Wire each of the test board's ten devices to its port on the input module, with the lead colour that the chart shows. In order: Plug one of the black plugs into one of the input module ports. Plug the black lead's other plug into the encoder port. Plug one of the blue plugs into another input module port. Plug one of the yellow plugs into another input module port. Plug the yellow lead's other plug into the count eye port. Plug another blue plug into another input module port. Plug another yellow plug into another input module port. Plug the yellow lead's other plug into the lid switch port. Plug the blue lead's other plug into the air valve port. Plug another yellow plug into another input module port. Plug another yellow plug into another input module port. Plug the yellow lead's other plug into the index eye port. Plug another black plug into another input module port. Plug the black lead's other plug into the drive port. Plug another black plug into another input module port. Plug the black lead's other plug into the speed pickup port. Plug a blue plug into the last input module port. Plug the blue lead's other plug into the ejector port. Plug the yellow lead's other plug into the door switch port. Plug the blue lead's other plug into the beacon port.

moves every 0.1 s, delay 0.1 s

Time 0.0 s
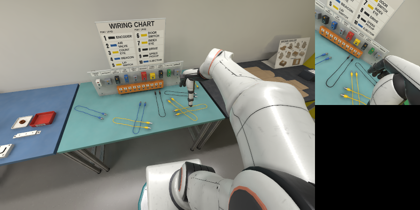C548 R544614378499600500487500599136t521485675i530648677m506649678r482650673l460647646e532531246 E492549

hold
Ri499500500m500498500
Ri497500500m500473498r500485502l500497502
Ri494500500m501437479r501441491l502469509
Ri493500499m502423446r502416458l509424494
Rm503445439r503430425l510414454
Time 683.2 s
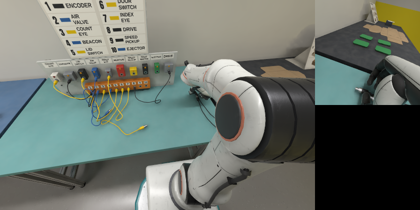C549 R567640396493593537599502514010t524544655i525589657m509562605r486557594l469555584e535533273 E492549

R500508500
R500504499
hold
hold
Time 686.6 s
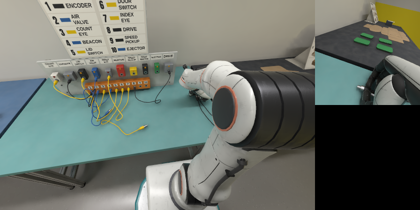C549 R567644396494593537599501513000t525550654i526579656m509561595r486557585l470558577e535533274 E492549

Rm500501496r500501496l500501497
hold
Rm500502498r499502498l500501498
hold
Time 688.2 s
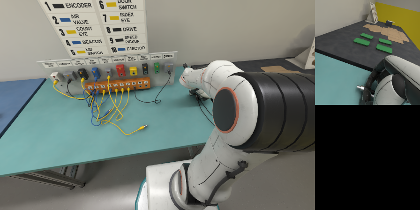C549 R567641396494593537599501513000t524550654i527579656m509564589r486561580l469559572e535533272 E492549

R498474489500501504500
R495472484499501506500
R489478478499500506500
R483488474499500506500
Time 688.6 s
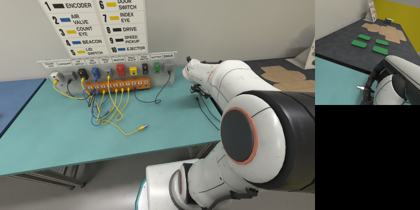C549 R564630389488592537599508512000t524550654i527579656m509564589r486561580l469559572e534533260 E492549

R478495473499500505500
R475498473499500505500
R474499473499501505500
R474499473498501505500
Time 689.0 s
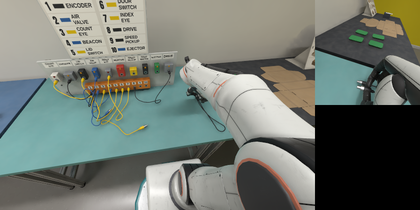C549 R553629377482591537598515511000t524550654i527579656m509564589r486561580l469559572e535535247 E492549

R474499475498500505500
R472498478498499505500
R469498483499499505500
R467500488499500504500
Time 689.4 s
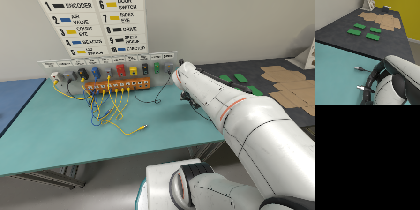C549 R541628368476590537597521510000t524550654i527579656m509564589r486561580l469559572e539537238 E492549

R464500490498500503500
R462500490498499503500
R463500491499499503500
R464501492499499503500
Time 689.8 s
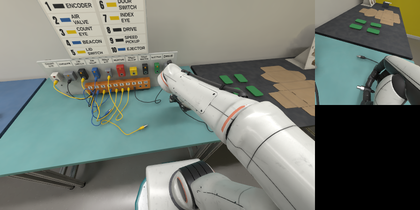C549 R524627363474590536597524510000t524550654i527579656m509564589r486561580l469559572e544537239 E492549

R465500492499499504500
R464498493
R464497495499499503500
R464496498499499503500
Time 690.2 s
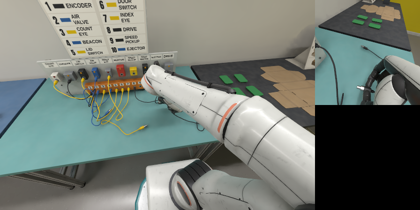C549 R511627360472589536596526510000t524550654i527579656m509564589r486561580l469559572e547537242 E492549

R464496502499499503500
R464496505
R464497505499499503500
R465498505t502509496l500501500
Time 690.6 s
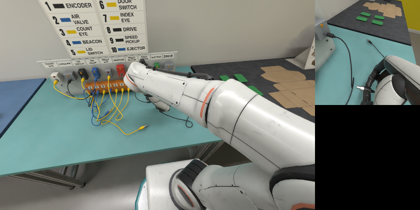C549 R495625361470589535595529510000t524550654i527579656m509564589r486561580l469559572e545535251 E492549

R468502511
R470507519
R476510526500500502500
R482511529
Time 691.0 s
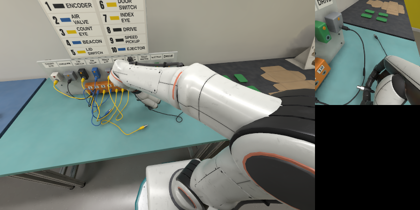C549 R481627367468588534595530510000t525550654i527579656m509564589r486561579l469560572e537533261 E492549

R487512530499501501500
R488513531499502501500
R490513533499503500500
R492510533499503500500
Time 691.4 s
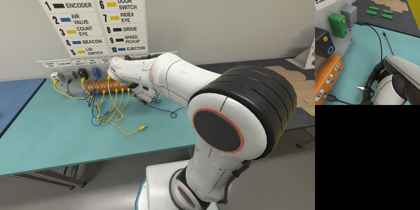C549 R474633382469589533595531506000t525550654i527579656m509564589r486561579l469560572e524535278 E492549

R495506527
R498502519
R500499513
R500499509
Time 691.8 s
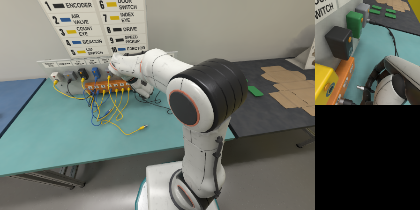C549 R472635391470590533595531504000t525550654i527579656m509564589r486561579l469560572e519537285 E492549

R499499506
R499499504
R500499503
R500499503
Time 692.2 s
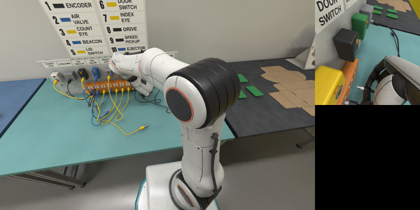C549 R472635393469589533595531504000t525550654i527579656m509564589r486561579l469560572e518537287 E492549

hold
hold
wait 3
R502498499
hold
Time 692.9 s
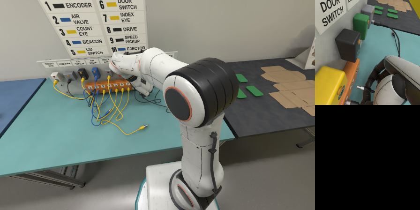C549 R471635394469589533595531504000t525550654i527579656m509564589r486561579l469560572e518538287 E492549

hold
hold
R500499500
R499499501
R498499502
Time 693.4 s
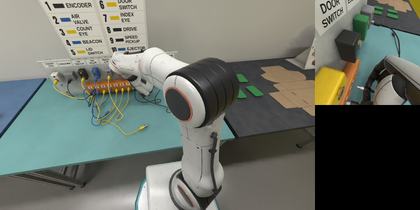C549 R471634394469589533595531504000t525550654i527579656m509564589r486561579l469560572e518538287 E492549

R499499502500499500500
R500499503
R500499503
R500499503
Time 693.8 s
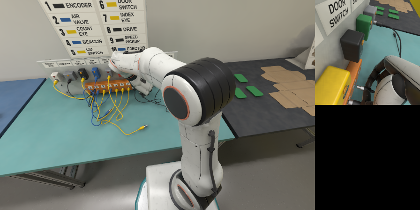C549 R470634396469589533595531505000t525550654i527579656m509564589r486561579l469560572e517538288 E492549

R500499502
hold
R501499500
R500499501
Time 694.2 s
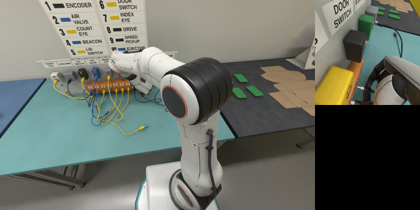C549 R470634396469589533595531505000t525550654i527579656m509564589r486561579l469560572e517538289 E492549

R500498501
hold
R501499500
hold
R501500501
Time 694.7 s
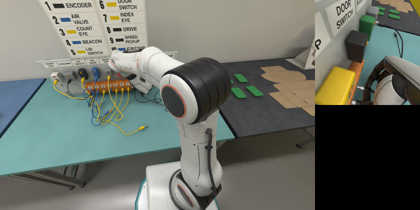C549 R470634397469589533595531505000t525550654i527579656m509564589r486561579l469560572e516539289 E492549

R501499501t502508497i500494498
R501499499
hold
hold
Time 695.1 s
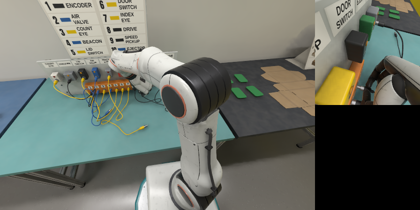C549 R470634397469589533595531505000t525551654i526580657m509564589r486561579l469560572e516539289 E492549

Ri501493496
hold
hold
Rt501506497i501494497
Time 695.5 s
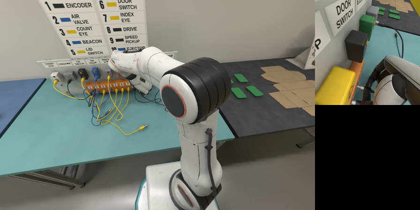C549 R470634397469589533595531505000t525551654i526580657m509564589r486561579l469560572e516539289 E492549

Rt501504498i501496498
R501499500
R501499501
hold
hold
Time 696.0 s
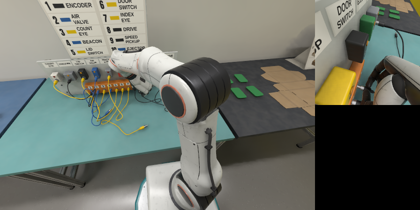C549 R470634397469589533595531505000t525550654i526580657m509564589r486561579l469560572e516539290 E492549

R501499500t501503499
R501499501
hold
R501499501
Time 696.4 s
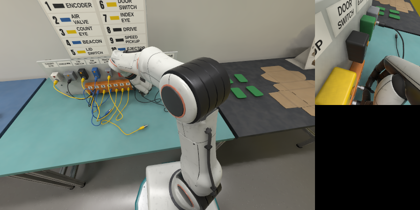C549 R470634398469589533595531505001t525550654i526580657m509564589r486561579l469560572e516539290 E492549

Rt501504498
Rt501505498i501494497
Rt501506498i501493497
Rt501507497i501492496
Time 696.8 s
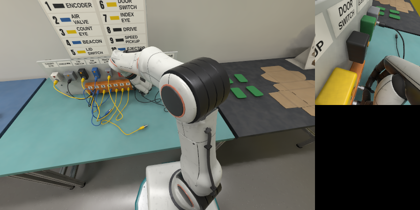C549 R470634398469589533595531505000t525550654i526580657m509564589r486561579l469560572e516539290 E492549

Rt501509497i501491495
Rt502512495i503488493
R501499501
Rt502513494i503487493
R501499502t502513495
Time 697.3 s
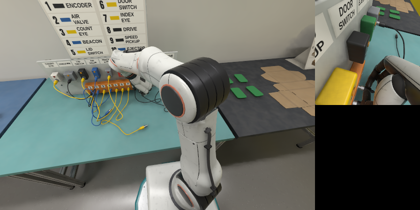C549 R470634398469589533595531505000t525551654i527579656m509564589r486561579l469560572e516539290 E492549

R501499502
R501499502
R501499502
hold
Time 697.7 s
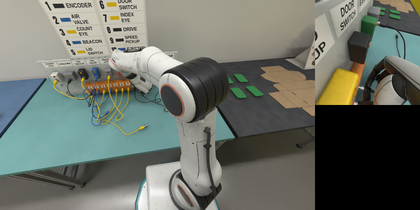C549 R470634399469589533595531505000t525551654i528579656m509564589r486561579l469560572e516539290 E492549

R501500502
hold
hold
Rt503514493i501486493
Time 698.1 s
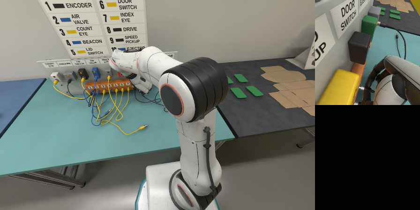C549 R470634399469589533595531505000t524551654i528579656m509564589r486561579l469560572e516539291 E492549

R500499502t504517491i502484491
R500499503
R500499504
R499498505i498483490
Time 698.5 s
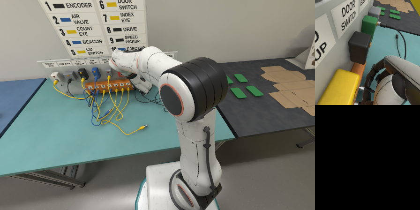C549 R470634399469589533595531505000t524551654i532579657m509564589r486561579l469560572e516539291 E492549

R499498506
hold
R500499505
R500499505t508517492i502483491
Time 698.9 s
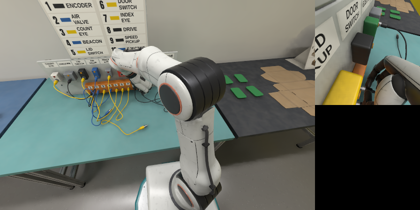C549 R470634400469589533595531505000t521552654i527579657m509564589r486561579l469560572e515540292 E492549

R500499506
R500499506
R500499505
R500499505
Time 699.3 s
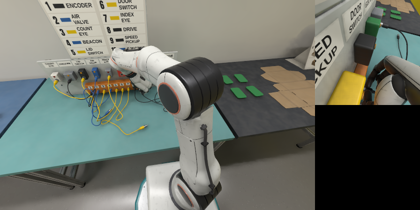C549 R470634401469589533595531505000t521552654i527579657m509564589r486561579l469560572e515540293 E492549

R500499506
hold
Rt505516492i502483490
hold
hold
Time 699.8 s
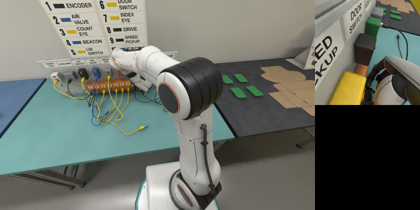C549 R470634402469589533595531505000t520552653i532579657m509564589r486561579l469560572e515540293 E492549

hold
R500498502
R500499500
R500499499t508516493
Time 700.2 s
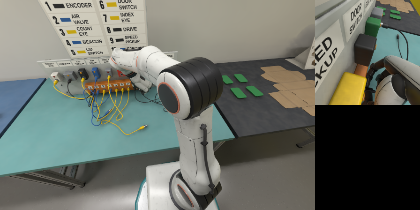C549 R470634402469589533595531504000t520552654i533579658m509564589r486561579l469560572e515540293 E492549

R501499498
R501499497
hold
hold
hold
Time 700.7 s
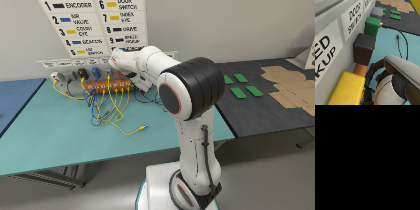C549 R470634401469589533595531505000t521552654i533579658m509564589r486561579l469560572e515540292 E492549

Rt507516492i497482488
hold
hold
R501499498i503484490
hold
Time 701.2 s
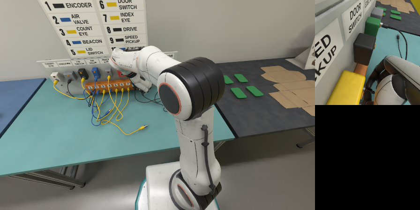C549 R470634401469589533595531505000t522551654i526579657m509564589r486561579l469560572e515540292 E492549

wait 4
Rt502509496i501491495
Rt499500500i500499500
Rt500499500i500501500
Rt500498500i500502500
Rt501498500i500502500
Rt500498500i500503500
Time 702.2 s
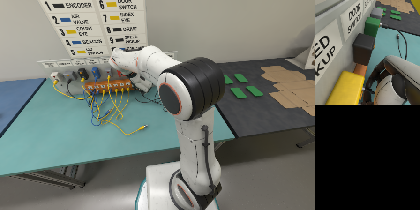C549 R470634400469589533595531505002t522549655i526581657m509564589r486561579l469560572e515540292 E492549

Rt501491501i499510499m500498506r500497504l501497503
Rt501493500m500497510r500496505l500498504
Rt501496500m500497511r500498509l501497508
Rt501501499m500500509r500499506l500499505
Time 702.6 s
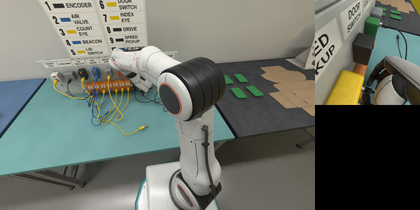C549 R470634400469589533595531505013t523542655i525590656m509561597r486558584l469557576e515540292 E492549

Rt501501500m500501506
Rm500501504r500500503l501500502
Rr500500503l501500502
Ri500499500r500500503l501500502
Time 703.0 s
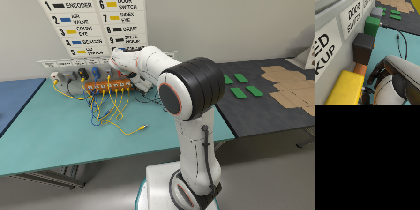C549 R470634400469589533595531505013t524542655i525591656m509562604r486557590l469556581e515540292 E492549

Rr500500503l500500503
hold
hold
R502488494l501499501
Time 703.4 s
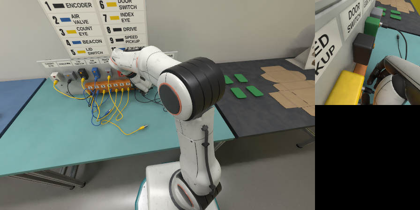C549 R470634400469589533595531505013t524542655i525590656m509562605r486557593l469556584e515540292 E492549

R503477487
R506475473500502500500
R508480461500504499500
R510484455501505499500
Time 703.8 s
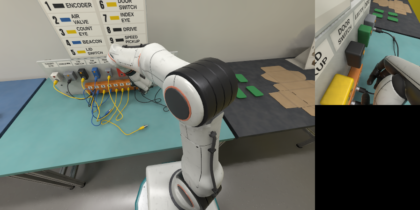C549 R471626392470589534595531503013t524542655i525590656m509562605r486557594l470555585e521536282 E492549

R511486454501506498500
R513490455501507498500
R516493457500508498500
R525497463499511498500
